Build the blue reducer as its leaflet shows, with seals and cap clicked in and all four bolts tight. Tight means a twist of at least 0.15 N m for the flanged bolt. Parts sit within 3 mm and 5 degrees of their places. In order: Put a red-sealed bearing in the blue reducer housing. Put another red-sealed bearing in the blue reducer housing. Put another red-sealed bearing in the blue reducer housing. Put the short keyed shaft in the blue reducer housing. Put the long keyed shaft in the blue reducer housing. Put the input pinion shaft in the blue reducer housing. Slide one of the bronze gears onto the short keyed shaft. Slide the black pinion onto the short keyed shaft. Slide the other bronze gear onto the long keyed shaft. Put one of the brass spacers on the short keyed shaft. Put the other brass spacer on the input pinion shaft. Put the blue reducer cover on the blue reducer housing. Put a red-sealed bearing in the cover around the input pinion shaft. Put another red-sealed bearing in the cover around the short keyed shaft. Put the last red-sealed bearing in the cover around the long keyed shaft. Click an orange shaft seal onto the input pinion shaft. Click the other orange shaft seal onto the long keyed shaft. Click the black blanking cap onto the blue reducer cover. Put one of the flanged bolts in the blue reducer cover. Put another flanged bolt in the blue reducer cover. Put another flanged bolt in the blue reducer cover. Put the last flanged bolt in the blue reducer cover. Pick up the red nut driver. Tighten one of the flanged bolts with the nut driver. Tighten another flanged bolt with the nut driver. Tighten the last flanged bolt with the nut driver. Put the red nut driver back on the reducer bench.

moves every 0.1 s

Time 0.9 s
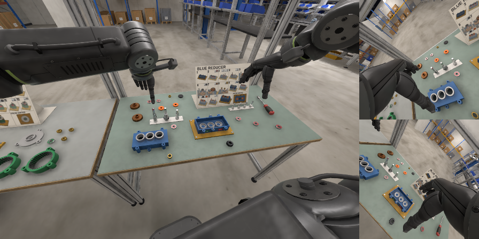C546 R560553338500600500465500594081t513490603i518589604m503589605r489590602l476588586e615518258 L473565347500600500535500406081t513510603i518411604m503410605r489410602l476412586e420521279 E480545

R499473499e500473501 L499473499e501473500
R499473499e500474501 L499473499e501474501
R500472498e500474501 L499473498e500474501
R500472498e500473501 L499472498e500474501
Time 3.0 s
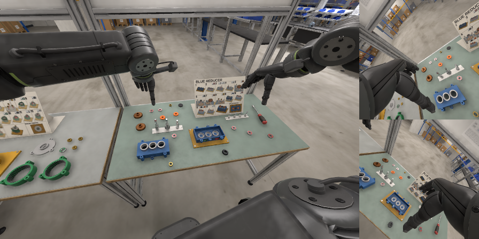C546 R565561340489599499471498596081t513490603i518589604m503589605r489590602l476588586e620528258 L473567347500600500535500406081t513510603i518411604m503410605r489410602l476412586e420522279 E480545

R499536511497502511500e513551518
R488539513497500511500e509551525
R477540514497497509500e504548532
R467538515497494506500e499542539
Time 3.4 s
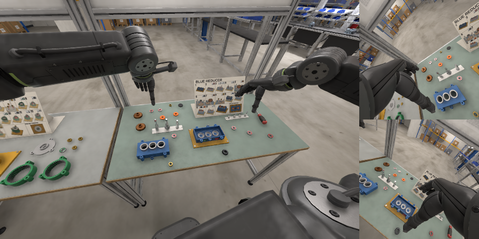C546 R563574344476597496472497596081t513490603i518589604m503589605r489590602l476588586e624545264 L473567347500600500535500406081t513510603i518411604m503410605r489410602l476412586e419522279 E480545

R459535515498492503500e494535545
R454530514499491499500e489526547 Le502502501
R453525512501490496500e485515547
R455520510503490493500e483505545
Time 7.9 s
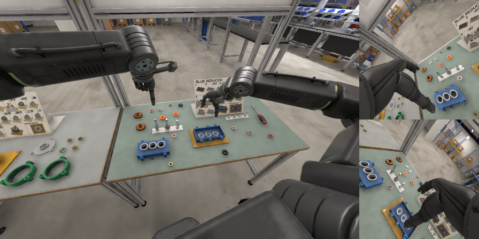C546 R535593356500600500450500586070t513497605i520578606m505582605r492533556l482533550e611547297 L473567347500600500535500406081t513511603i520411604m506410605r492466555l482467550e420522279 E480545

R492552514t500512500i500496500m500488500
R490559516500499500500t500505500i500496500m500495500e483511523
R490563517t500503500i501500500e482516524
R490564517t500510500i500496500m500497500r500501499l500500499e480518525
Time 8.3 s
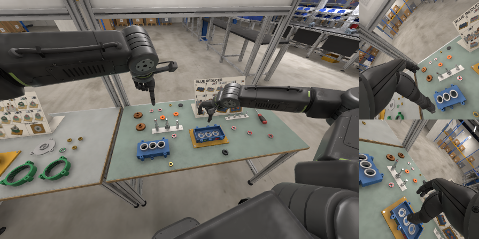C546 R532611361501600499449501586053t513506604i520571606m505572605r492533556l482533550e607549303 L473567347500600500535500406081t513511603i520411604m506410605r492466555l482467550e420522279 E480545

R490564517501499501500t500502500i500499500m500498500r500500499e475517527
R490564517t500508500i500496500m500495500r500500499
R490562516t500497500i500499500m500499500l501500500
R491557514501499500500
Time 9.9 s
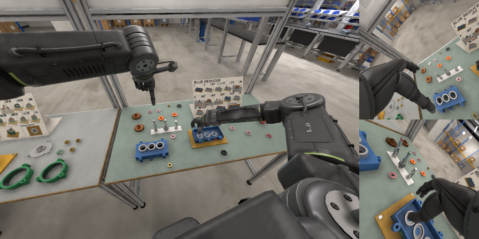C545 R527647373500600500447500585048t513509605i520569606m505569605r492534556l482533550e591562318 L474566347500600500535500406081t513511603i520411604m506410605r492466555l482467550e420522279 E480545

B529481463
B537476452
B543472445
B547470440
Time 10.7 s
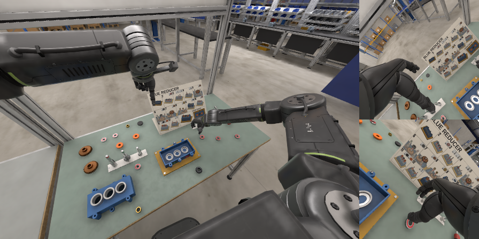C546 R527648371500600500447500585048t513509605i520569606m505569605r492534556l482533550e589562314 L474567346500600499535500406081t513511603i520411604m506410605r492466555l482467550e418521274 E480545

B528482463
B519488476
B508495489
hold
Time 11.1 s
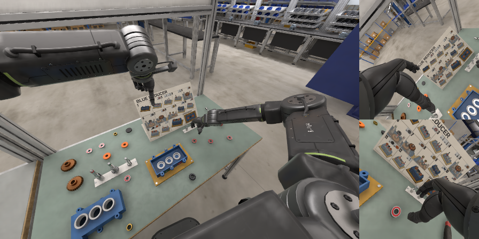C546 R527648371500600499447500585048t513509605i520569606m505569605r492534556l482533550e591562314 L473567345500600499535500406081t513511603i520411604m506410605r492466555l482467550e418521276 E480545

hold
hold
hold
hold
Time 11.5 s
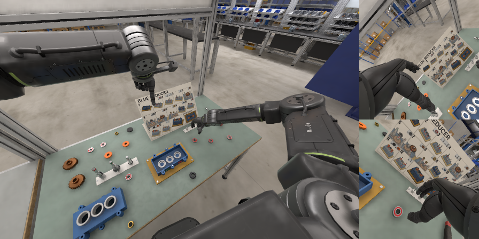C546 R527647372500600500447500585048t513509605i520569606m505569605r492534556l482533550e592562317 L474567347500600500535500406081t513511603i520411604m506410605r492466555l482467550e420522279 E480545

hold
hold
hold
hold
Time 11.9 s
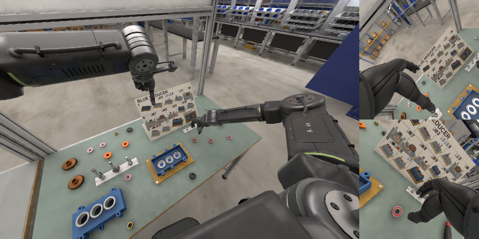C546 R527647372500600500447500585048t513509605i520569606m505569605r492534556l482533550e591562316 L473567347500600500535500406081t513511603i520411604m506410605r492466555l482467550e420522279 E480545

hold
hold
R499512499
R498525498
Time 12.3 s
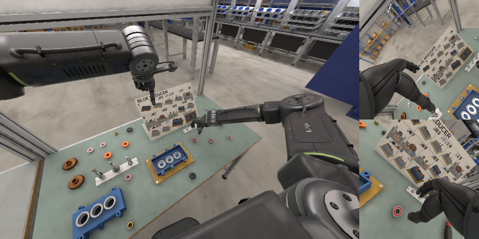C546 R527648372500600500447500585048t513509605i520569606m505569605r492534556l482533550e591562317 L474567347500600500535500406081t513511603i520411604m506410605r492466555l482467550e420522279 E480545

R497537497500499500500
R497541497
R498536497
R499527498
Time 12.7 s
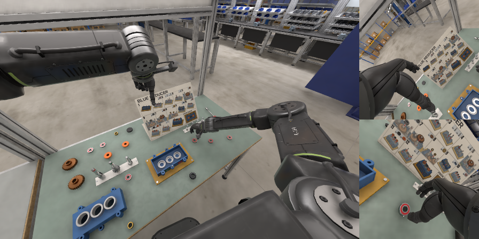C546 R526662372500600499446501584048t513509605i520569606m505569605r492534556l482533550e587570318 L474567347500600500535500406081t513511603i520411604m506410605r492466555l482467550e420522279 E480545

R500515498501500500500
R500507498
hold
hold
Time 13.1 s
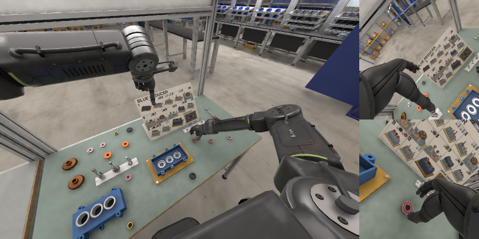C546 R526665372500600500446500584048t513509605i520569606m505569605r492534556l482533550e586573318 L474567347500600500535500406081t513511603i520411604m506410605r492466555l482467550e420522279 E480545

R499499499
hold
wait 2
R500507497
R499515496
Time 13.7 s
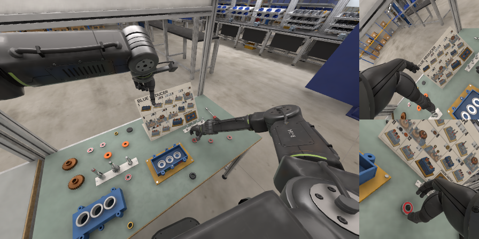C546 R526666371500600500446500584048t513509605i520569606m505569605r492534556l482533550e586574318 L474567347500600500535500406081t513511603i520411604m506410605r492466555l482467550e420522279 E480545

R499522497 L499499498
R499523498
R499520498
R500515498
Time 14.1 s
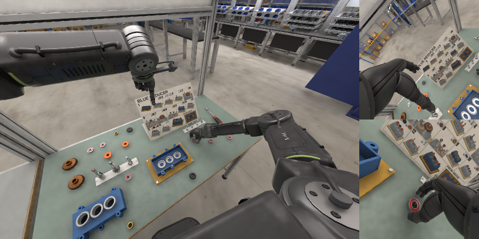C546 R526673371500600500446500584048t513509605i520569606m505569605r492534556l482533550e584579317 L474567347500600500535500406081t513511603i520411604m506410605r492466555l482467550e420522279 E480545

R500508498
R500504498
hold
hold
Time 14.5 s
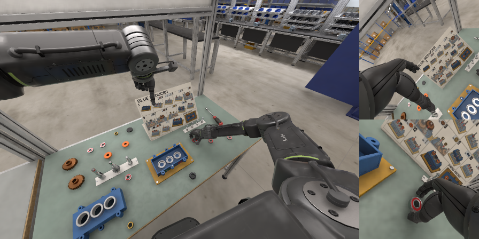C546 R526675371500600500446500584048t513509605i520569606m505570605r492534556l482533550e583581317 L474567347500600500535500406081t513511603i520411604m506410605r492466555l482467550e420522279 E480545

hold
R499499499 L494511494500503500500t500497501i500505501m500503500e494497495
R499497499t500503500i500498500m500497500 L488524489500506500500t500492501i500511501m500508500e487493489
Rt500509500i500492500m500492500 L480539482500510500500t500488501i500514501m500512500e479492484
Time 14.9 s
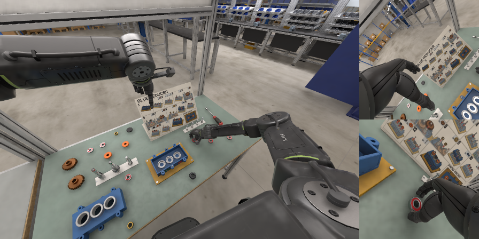C546 R526675371500600500446500584045t513510605i520568606m505568605r492534556l482533550e583580317 L472571345500600500531500405074t513505605i520420606m506416605r492466555l482467550e418521277 E480545

R499497498t500512500i500488500m500488500 L474550477500513500500t500488500i500512500m500512500e471501483
Rt500502500i500497500m500497500 L470557474500515500500t500489500i500504500m500512500e463515485
Rt500506499i500497499m500497499r500500499 L469560473500515499500t500495500i500504500m500505500e459530487
Rt501510498i499496499m500496499r500500497l500500498 L469561473499515499500i500499500
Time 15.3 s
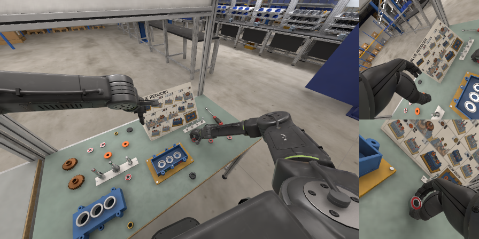C546 R526674371500600500446500584031t513517604i520561605m505561605r492534555l482533550e583580317 L462590338500600501515501401053t513493605i520428606m505428605r492466555l482467550e407523272 E480545

Rt501513498i499494499m500494499 L470561473499515500500t500494500i500503500m500501500l500500499
Rr500500497l500500498 L470561473500516500500t500498500i500501500m500502500l501500500
Rt500512498i500493499m500493498l501500498 L470561473500516500500t500498500e467537481
Rr500500498 L470561473500516500500t500493500i500504500m500505500r500500499l500500499e471536480
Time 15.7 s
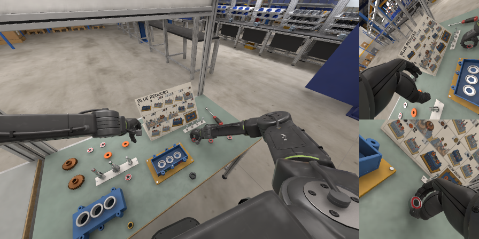C546 R526674371500600500446500584029t513519605i520560605m506560605r492533552l483533547e583580317 L453610330500600500497500400048t513490605i520429606m505430605r492466555l483467550e395536267 E480545

Rr500500498l500500498 L470561473500516500500t500501500i500501500m500501500r500499500l499500500e474535479
R500496499 L470561473500515500500t500502500r500500501
R500492499t501512497r500500498l500500498 L470561473500515500500r500500501l500500501
R500486499e502488503 L470561473500515500500e479540474
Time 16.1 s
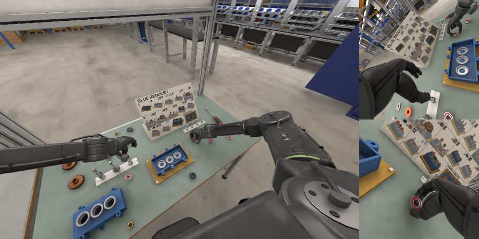C546 R527673371500600500446500584029t513518605i521560605m506560605r492533550l482533545e584580317 L443630322500600500480500402047t513491605i520431606m505431605r492466556l482467550e387548259 E480545

R500481498e504483503 L470562473500516500500e480544472
R500478498r500501499l500501499 L471562474500516500500e486542474
R501480498 L472562476500515500500
R500486498 L477558480500514500500
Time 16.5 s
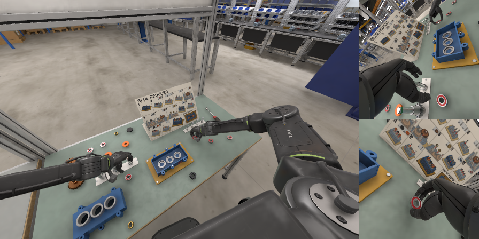C546 R527666371500600500446500584029t513518604i521560605m506560605r492534549l482534544e586574318 L434650314500600500463500407048t513491605i520431606m505431605r492466556l482467550e381561251 E480545

R500492499r500501499l500501499 L483552484500512500500
L490540490500508500500
L495528494500505500500
L498515497
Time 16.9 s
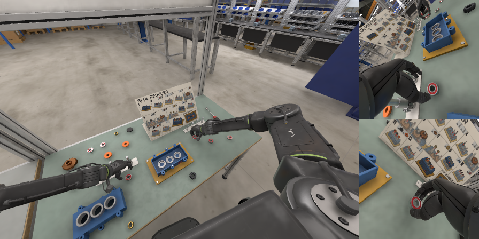C546 R527665371500600500446500584029t513518604i521560605m506560605r492535548l482535543e586573318 L430663311500600500454500411048t513491605i520431606m505431605r492466556l482467550e382569249 E480545

Rr499501499 L499507498
L500502499
hold
hold
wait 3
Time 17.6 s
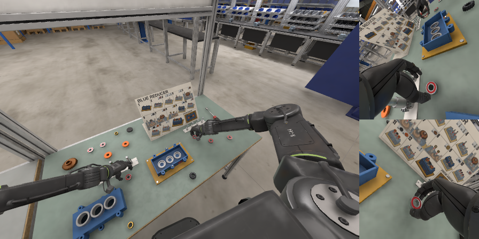C546 R527665371500600500446500584029t513518604i521560605m506560605r491536547l482535543e586573318 L430665311500600500454500411048t513491605i520431606m506431605r492466556l482467550e382570249 E480545

R501499499 L501499498
hold
Rt502512497r500501500
hold
hold
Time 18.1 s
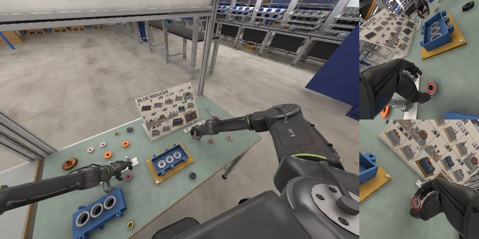C546 R527665371500600500446500584029t513518604i521560605m506560605r491536547l482535543e586573318 L430664311500600500454500411048t513491605i520431606m506431605r492466556l482467550e382570249 E480545

R493493493500496500500
R485487486500492500500
R471484474500486500500
R460486465500482500500
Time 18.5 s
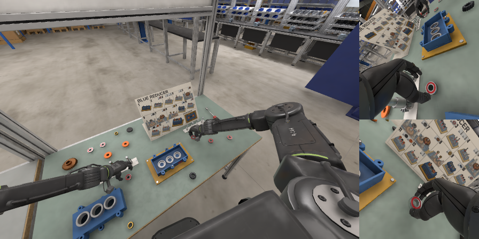C546 R523662368500600500440500580029t514518604i521560605m506560605r491536547l482535543e586571318 L430664311500600500454500411048t513491605i520431606m505431605r492466556l482467550e382570249 E480545

R452489458500480500500
R449490455500479500500
R448490454500478500500e477497512
R447490454500478500500e473496513
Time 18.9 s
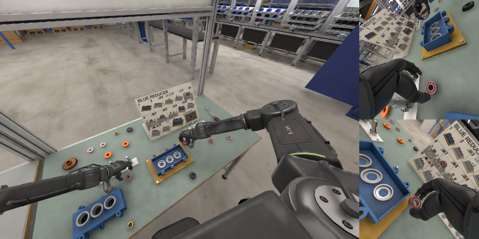C546 R507659354500600500423500564029t514518604i521560605m506560605r491536547l482535543e582571321 L430664311500600500454500411048t513491605i520431606m505431605r492466556l482467550e382570249 E480545

R448491454500478500500e469495514
R448491453500478500500e465496514
R448492454499478500500
R449495454499479500500
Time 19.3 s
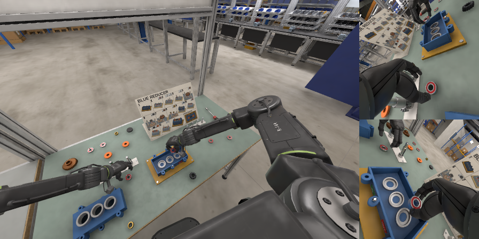C546 R492657342501600501411500546029t514518604i521560605m506560605r491536547l482535543e572570325 L430665311500600500454500411048t513491605i520431606m506431605r492466556l482467550e382570249 E480545

R455501460499481500500 L500499499
R463507466500483501500
R476512477500488501500
R487513487500492501500
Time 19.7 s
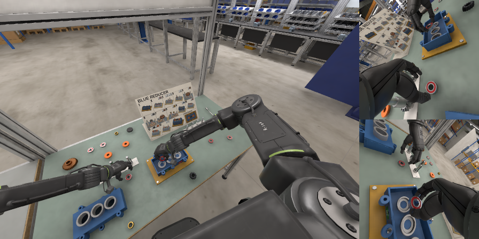C546 R477658329501600500404501526029t514518604i521560605m506560605r491536547l482535543e560571328 L430665311500600500454500411048t513491605i520431606m506431605r492466556l482467550e382570249 E480545

R495510494
R499506497
hold
hold
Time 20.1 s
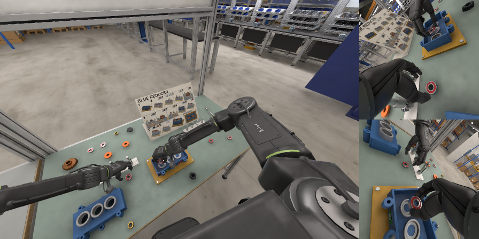C546 R475661327500600500402500521029t514518604i521560605m506560605r491536547l482535543e558573327 L430665311500600500454500411048t513491605i520431606m506431605r492466556l482467550e382570249 E480545

hold
Rt500512498i498494499
hold
hold
R502500499
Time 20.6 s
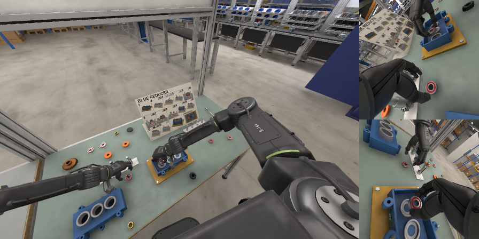C546 R475661327500600500402500522029t513518605i519560606m506560605r491536547l482535543e558573327 L430665311500600500454500411048t513491605i520431606m506431605r492466556l482467550e382570249 E480545

hold
hold
R501499499
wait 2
R501507499
R502514498
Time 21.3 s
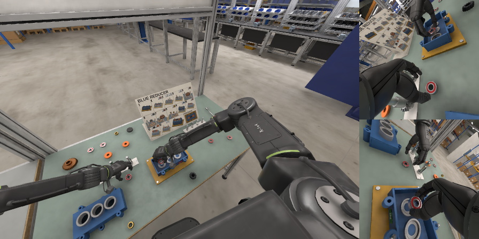C546 R475662327500600500402500522029t513518605i519560606m506560605r491536547l482535543e558574327 L430665311500600500454500411048t513491605i520431606m505431605r492466556l482467550e382570249 E480545

R502516498
R502514499
R501509499
R501505499
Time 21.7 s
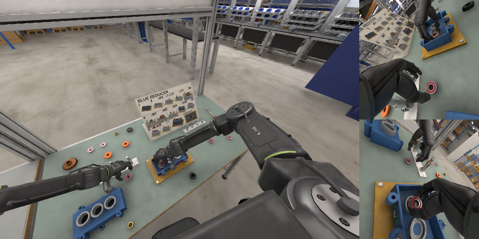C546 R476667327500600500402500522029t513518605i519560606m506560605r491536547l482535543e558578326 L430665311500600500454500411048t513491605i520431606m506431605r492466556l482467550e382570249 E480545

hold
Rt499512497i500494498
R501500499
hold
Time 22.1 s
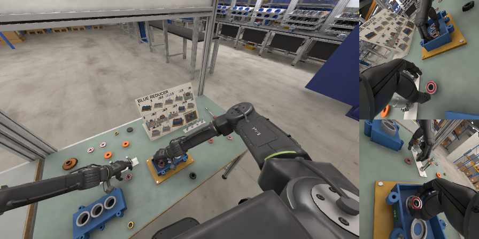C546 R476667327500600500402500522029t512518604i520560605m506560605r491536547l482535543e558578326 L430665311500600500454500411048t513491605i520431606m505431605r492466556l482467550e382570249 E480545

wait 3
R500500499
hold
R500501499t502512498i499495499
R500501499
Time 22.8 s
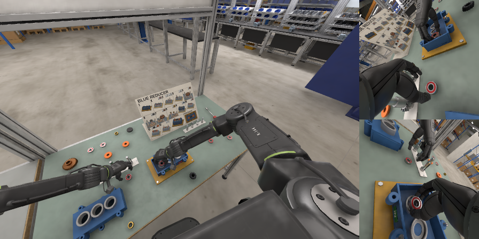C546 R475668327500600500402500522029t512518604i520559605m506560605r491536547l482535543e558578326 L430665311500600500454500411048t513491605i520431606m506431605r492466556l482467550e382570249 E480545

R501502499
hold
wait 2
Rt500506499i500497500m500497499
Rt500499500i500499500m500499500
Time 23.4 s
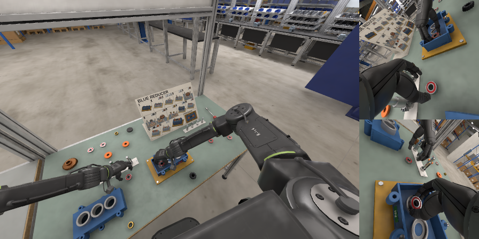C546 R475668327500600500402500522029t513518605i520560605m506560605r491536547l482535543e558579326 L430665311500600500454500411048t513491605i520431606m505431605r492466556l482467550e382570249 E480545

Ri500501500m500501500
Rt500499500i500502500m500502500
Rt500498500i500503500m500503500
Rt500497500i500503500m500503500
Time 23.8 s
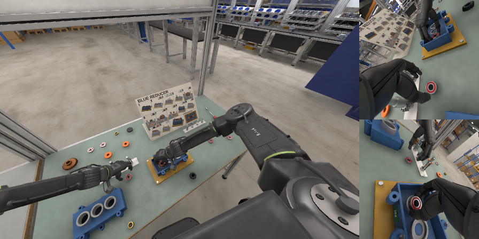C546 R476668327500600500402500522033t513516605i520562605m506561605r491536547l482535543e558579326 L430665311500600500454500411048t513491605i520431606m505431605r492466556l482467550e382570249 E480545

R500499499t500497500m500505500
hold
Rr500500501l500500501
Ri500501500r500498503l500499503
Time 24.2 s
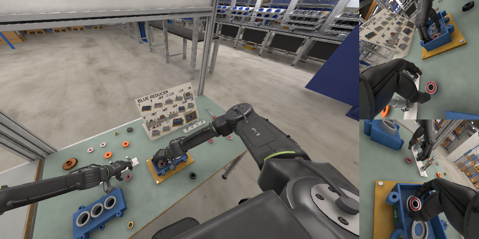C546 R475668327500600500402500522040t512513605i520564605m506566605r491536547l482535543e558579326 L430665311500600500454500411048t513491605i520431606m506431605r492466556l482467550e382570249 E480545

Rr500497504
R501499499m500499500r500499504l501499504
Rr500500503l500500503
Ri500501500r500500503
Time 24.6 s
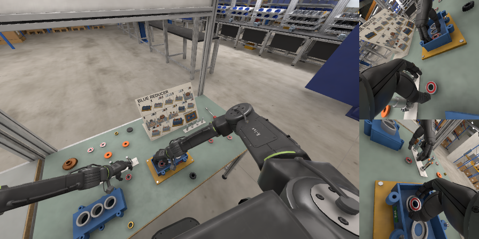C546 R475668327500600500402500522040t512513605i520565605m506566605r491534553l482534548e558579326 L430665311500600500454500411048t513491605i520431606m505431605r492466556l482467550e382570249 E480545

Rl500500501
Rr500500502l500500501
hold
Rr500500501
Rl501500501 L501501499
L502508498
L503516498
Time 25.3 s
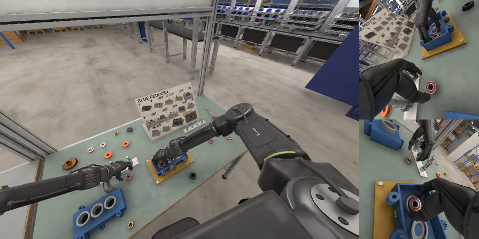C546 R475668327500600500402500522040t512513605i520566605m506565605r491534555l482534549e558579326 L430665311500600500454500411048t513491605i520431606m506431605r492466556l482467550e382571249 E480545

Rl500499500 L503522498501500500500
L502524498
Rl500499501 L501521499
L500516499
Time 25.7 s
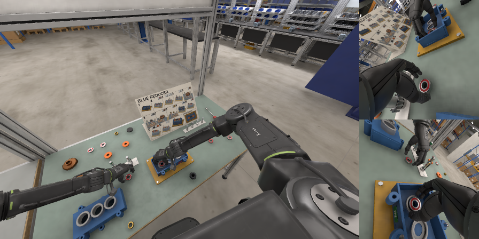C546 R475668327500600500402500522040t512513605i520566605m506565605r491534555l482533550e558579326 L431673310500600500454500411048t513491605i520431606m506431605r492466556l482467550e384577249 E480545

hold
L501504499
hold
L501500499
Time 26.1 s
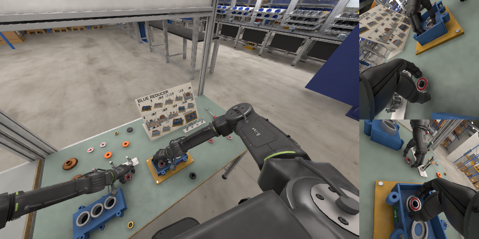C546 R475668327500600500402500522040t512513605i520566605m506565605r491534555l482532550e558579326 L431675310500600500454500411048t513491605i520430606m505431605r492466556l482467550e385579249 E480545

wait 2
R503488500500501500500t500496500i500504500m500504500e500487504 L501499499
R507477503500503500500e506480505 L501498499t500497500i500502500m500503500
R521472510500507500500e523479502 Lt500491500i500508500m500508500
R536476519500511500500e536481498 Lt500488500i500511500m500512500
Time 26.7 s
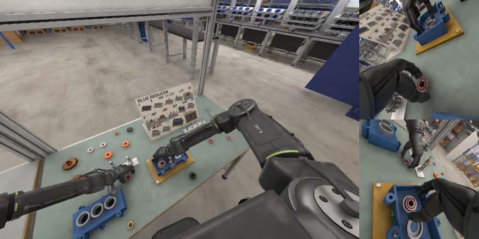C546 R478663328500600500403500525047t512509605i520569605m506569605r491534555l482532550e561574327 L431675310500600500454500411042t513488605i520433606m505434605r492466556l482467550e385579249 E480545

R551484526500514500500 L501498499t500498500i500503500m500503500
R559491531500516500500 Lt500494499i500503499m500503499r500500499l501500499
R563496533500517500500 Lt501490498i500504499m500504499r500500497l501500498
R564499534500517500500 Lt501487497i500506499m500506498
